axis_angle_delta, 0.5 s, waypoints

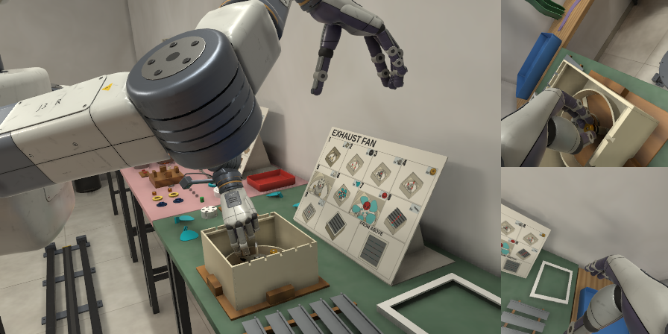R 622 -123 1261, 0 0 -100, 100 0 0, 96, tips 15 -12 123, 21 106 124, 4 106 125, -13 107 122, -28 104 102. L 455 153 866, 18 -1 -98, 6 100 0, 9, tips 17 -35 125, 24 -58 126, 7 -59 125, -10 -41 58, -21 -39 53. Base. Camera 353 -762 1346, 14 95 -29, 98 -17 -8

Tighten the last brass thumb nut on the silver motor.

right position: 0.1 0.0 -0.1; rotation: 0.84 0.55 -0.05 0.1; thumb: 0.0 0.0 0.0
left position: 0.1 -0.1 0.0; rotation: 0.03 0.13 -0.99 55.2; gripper: 0.0; thumb: -0.2 -1.7 -0.6; index: -0.2 0.8 -0.3; middle: 0.0 0.9 -0.4; ring: 0.0 -0.1 -0.1; little: 0.0 -0.2 -0.1
base: 0.0 0.0 0.0
